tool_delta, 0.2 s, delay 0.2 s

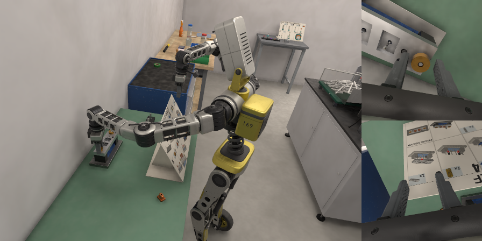R 49 608 1201, 0 100 0, -14 0 -99, 44. L -334 810 917, 0 100 0, 11 0 -99, 41. Base. Camera 910, 5 55 83, 100 -9 0

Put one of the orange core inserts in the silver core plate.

R500500500 L522536471501500493513 B500500500
